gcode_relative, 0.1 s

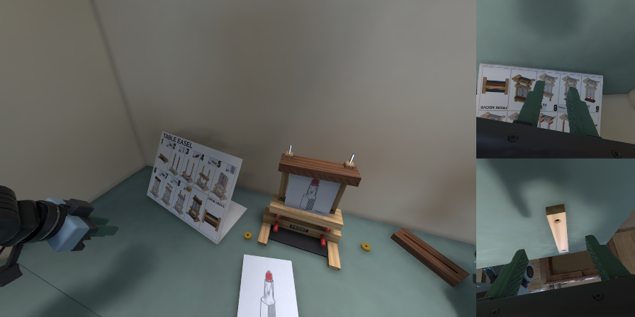R 321 -563 68, -65 22 -73, -30 -95 -2, 76. L 492 326 185, 55 -16 -82, 51 84 18, 30. Base. Camera 220 0 545, 86 0 -52, 0 -100 0

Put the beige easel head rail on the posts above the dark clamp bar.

T1 G91 G1 X-5.8 Y0.4 Z-4.8 A-0.3 B0.7 C-1.1 S75.7
